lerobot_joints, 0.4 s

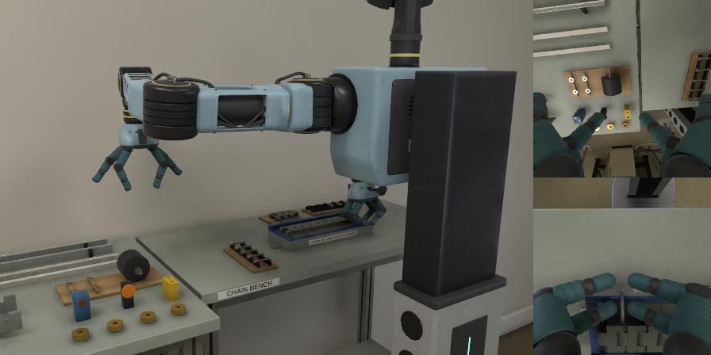R joints 59 50 -90 125 68 -85 -14, 301 -141 30, -15 0 -99, -1 100 0, 12, tips 19 -14 109, 19 14 109, -19 14 109, -19 -14 109. L joints 89 96 -82 109 -88 96 -83, 372 474 221, 0 0 -100, -11 -99 0, 112, tips 19 92 115, 19 -91 115, -19 -32 131, -19 31 132. Torso joints 766. Base. Camera -739 828 483, 83 -51 -22, -52 -85 1
{"right_j1.pos": 58.9, "right_j2.pos": 50.1, "right_j3.pos": -89.7, "right_j4.pos": 125.1, "right_j5.pos": 68.1, "right_j6.pos": -84.6, "right_j7.pos": -14.4, "right_grip.pos": 10, "right_thumb_x.pos": 18.6, "right_thumb_y.pos": -14.4, "right_thumb_z.pos": 109.3, "right_index_x.pos": 18.6, "right_index_y.pos": 13.5, "right_index_z.pos": 109.1, "right_middle_x.pos": -18.6, "right_middle_y.pos": 13.5, "right_middle_z.pos": 109.1, "right_ring_x.pos": -18.6, "right_ring_y.pos": -13.9, "right_ring_z.pos": 109.1, "left_j1.pos": 88.8, "left_j2.pos": 96.0, "left_j3.pos": -82.1, "left_j4.pos": 108.5, "left_j5.pos": -87.8, "left_j6.pos": 96.5, "left_j7.pos": -83.4, "left_grip.pos": 100, "left_thumb_x.pos": 18.6, "left_thumb_y.pos": 92.3, "left_thumb_z.pos": 114.7, "left_index_x.pos": 18.6, "left_index_y.pos": -91.4, "left_index_z.pos": 115.2, "left_middle_x.pos": -18.6, "left_middle_y.pos": -32.3, "left_middle_z.pos": 131.2, "left_ring_x.pos": -18.6, "left_ring_y.pos": 31.2, "left_ring_z.pos": 131.5, "t1.pos": 765.8, "forward.pos": 0.0, "left.pos": 0.0, "turn_left.pos": 0.0}

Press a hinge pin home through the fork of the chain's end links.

{"right_j1.pos": 56.6, "right_j2.pos": 53.2, "right_j3.pos": -93.0, "right_j4.pos": 134.4, "right_j5.pos": 55.6, "right_j6.pos": -83.6, "right_j7.pos": -6.7, "right_grip.pos": 13, "right_thumb_x.pos": 18.6, "right_thumb_y.pos": -15.6, "right_thumb_z.pos": 109.3, "right_index_x.pos": 18.6, "right_index_y.pos": 15.3, "right_index_z.pos": 109.2, "right_middle_x.pos": -18.6, "right_middle_y.pos": 15.7, "right_middle_z.pos": 109.4, "right_ring_x.pos": -18.6, "right_ring_y.pos": -15.7, "right_ring_z.pos": 108.9, "left_j1.pos": 88.9, "left_j2.pos": 96.0, "left_j3.pos": -82.1, "left_j4.pos": 108.5, "left_j5.pos": -87.8, "left_j6.pos": 96.5, "left_j7.pos": -83.4, "left_grip.pos": 100, "left_thumb_x.pos": 18.6, "left_thumb_y.pos": 92.0, "left_thumb_z.pos": 114.7, "left_index_x.pos": 18.6, "left_index_y.pos": -91.4, "left_index_z.pos": 114.9, "left_middle_x.pos": -18.6, "left_middle_y.pos": -32.4, "left_middle_z.pos": 131.1, "left_ring_x.pos": -18.6, "left_ring_y.pos": 31.3, "left_ring_z.pos": 131.5, "t1.pos": 765.8, "forward.pos": -0.1, "left.pos": 0.0, "turn_left.pos": 0.0}
